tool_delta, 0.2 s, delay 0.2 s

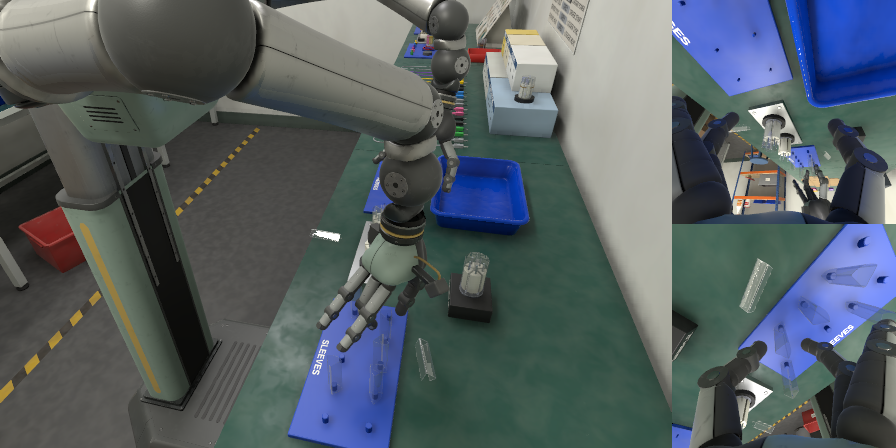R 65 495 456, -9 99 -6, -83 -10 -55, 39, tips 0 -29 145, 23 99 133, 0 28 147, -23 103 129. L 171 461 819, -22 93 -30, 80 0 -60, 105, tips 0 62 145, 23 -102 129, 0 -61 147, -23 -102 129. Base. Camera 568, -2 58 81, 100 3 0

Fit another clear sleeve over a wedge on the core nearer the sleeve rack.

R500500500500500500489t500506500i500503497m500493500r500500500 L500500500500500500501t500500500i500500500m500499500r500500500 B500500500
